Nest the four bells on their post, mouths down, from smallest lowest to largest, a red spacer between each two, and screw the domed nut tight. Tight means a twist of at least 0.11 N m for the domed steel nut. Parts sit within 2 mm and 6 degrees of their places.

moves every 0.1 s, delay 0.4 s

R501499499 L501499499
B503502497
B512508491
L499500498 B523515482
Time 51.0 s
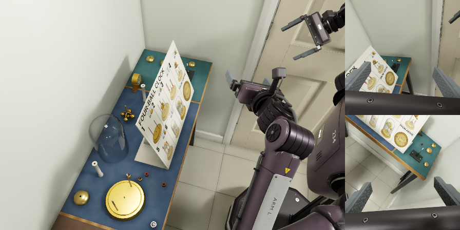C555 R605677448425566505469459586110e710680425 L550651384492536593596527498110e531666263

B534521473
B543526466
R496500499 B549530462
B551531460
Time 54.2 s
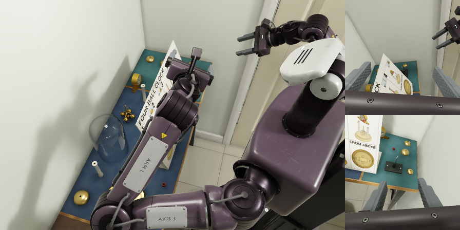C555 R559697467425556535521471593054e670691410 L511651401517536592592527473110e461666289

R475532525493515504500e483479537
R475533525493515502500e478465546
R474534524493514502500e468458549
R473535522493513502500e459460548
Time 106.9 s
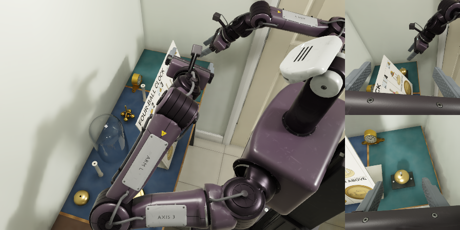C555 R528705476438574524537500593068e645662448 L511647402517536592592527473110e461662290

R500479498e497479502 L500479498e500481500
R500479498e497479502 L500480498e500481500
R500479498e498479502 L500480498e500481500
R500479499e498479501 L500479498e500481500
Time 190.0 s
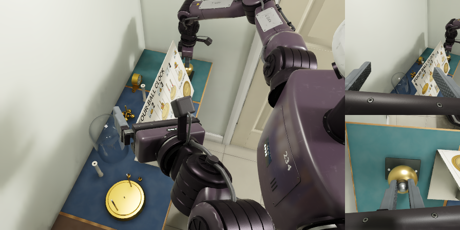C555 R514735480500600500465500406018e566630439 L483609325461536585591527531110e507624204

R500498498500516501500
R500498498501533501500
R501498498501538500500
R501498499500536500500
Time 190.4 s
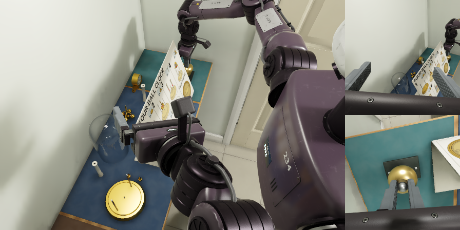C555 R514735480501600500461500408018e565631439 L483609325461536585591527531110e507624204

R501498498500523500500
R502498498
hold
hold
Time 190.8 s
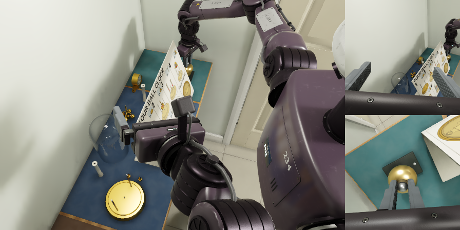C555 R513735480500600500421500439019e566631439 L483609325461536585591527531110e507624204

R502497498500501501540
R502497498500501501540
R502496498500500500540
R502494498500500500540
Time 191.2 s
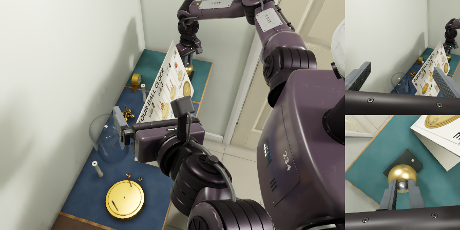C555 R513735480501600500417501445019e566631439 L483609325461536585591527531110e507624204

R502486498500500500539
R503480498
R503473497502500502500e505468500
R503469495505500503500e510455498
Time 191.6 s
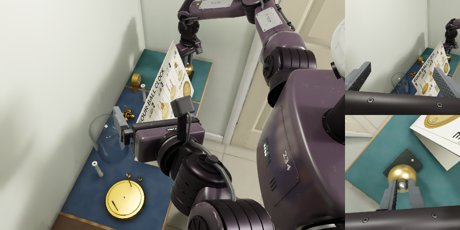C555 R513734480500600500416500445028e566629439 L483609325461536585591527531110e507624204

R504467491509500504500
R506469488511500505500
R506474490509500505500
R504483493506500504500
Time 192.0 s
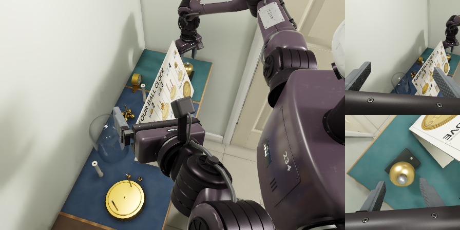C555 R514723479498600504416501445060e569615439 L483609325461536585591527531110e507624204

R502492497503500502500
hold
R501500499
hold
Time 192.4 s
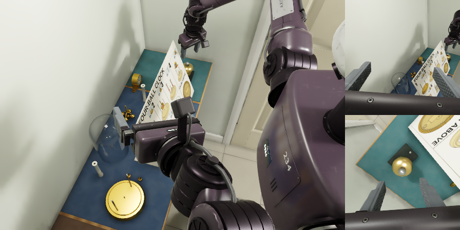C555 R515712475491598518416503445060e575599435 L483609324461536585591527531110e507624204

hold
hold
hold
hold
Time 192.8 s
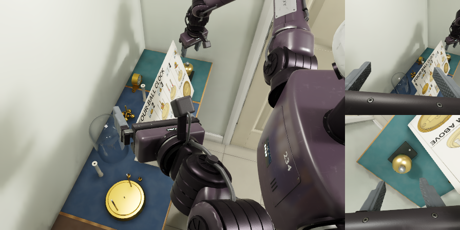C555 R515712475491598518416503445060e575598435 L483609325461536585591527531110e507624205

hold
hold
hold
hold
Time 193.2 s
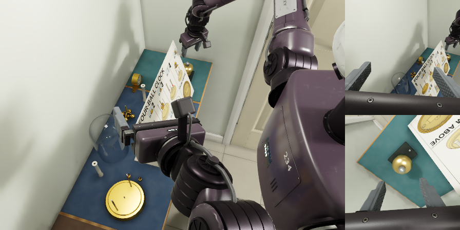C555 R515712475491598518416503445060e575598435 L483609325461536585591527531110e507624204

hold
hold
hold
hold
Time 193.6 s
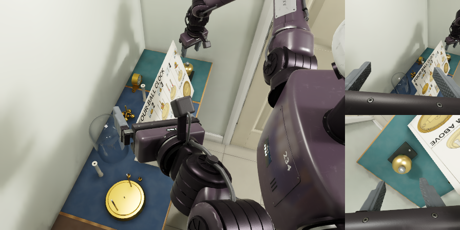C555 R515712475491598518416503445060e575598435 L483609325461536585591527531110e507624204

hold
hold
hold
hold
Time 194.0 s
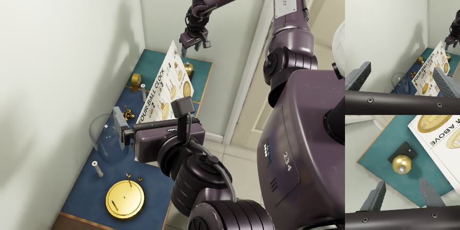C555 R515712475491598518416503445060e575598435 L483609325461536585591527531110e507624204

done
